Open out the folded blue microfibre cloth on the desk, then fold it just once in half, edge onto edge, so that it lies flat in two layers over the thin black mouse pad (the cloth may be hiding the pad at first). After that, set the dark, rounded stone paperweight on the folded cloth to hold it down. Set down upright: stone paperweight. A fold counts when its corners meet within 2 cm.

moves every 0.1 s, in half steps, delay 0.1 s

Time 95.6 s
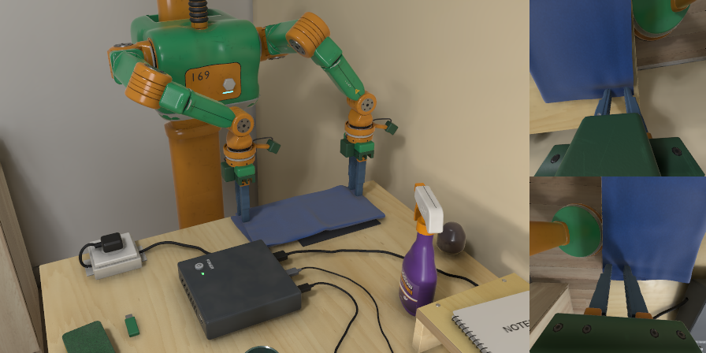C530 R486670503500600500536500407020e445584487 L554670528500600500465501594022e523571524

hold
L497500501
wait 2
L499502502
R498502499
L497502501
hold
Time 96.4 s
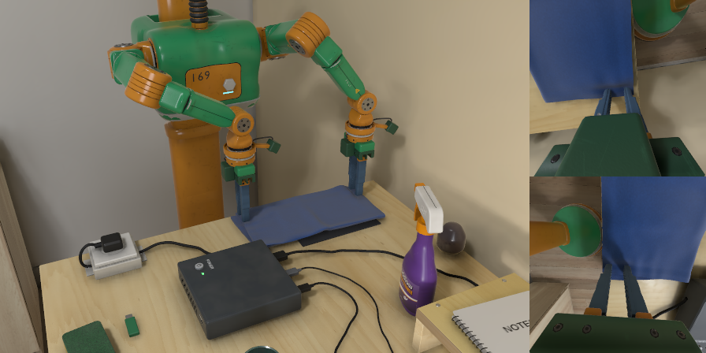C530 R486670503500600500536500407020e445584487 L554670528500600500465500594022e523571524

hold
R499502502
R499504502 L499504502
hold
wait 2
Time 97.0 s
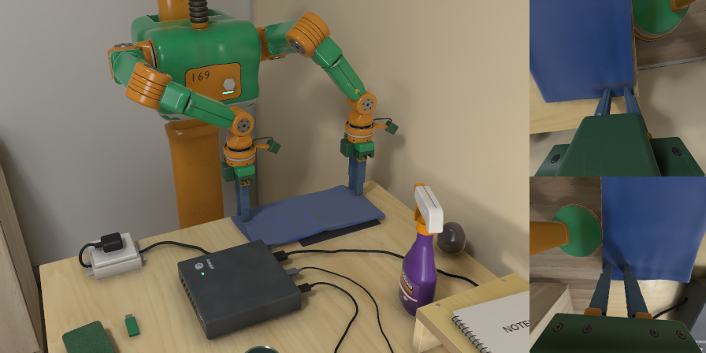C530 R486670503500600500536500407020e445584487 L554670528500600500465500594022e523571524

R499504502500502500496 L497504501501500498496
hold
R498502499500500500496 L499502502502500501496
L499504502502500501496
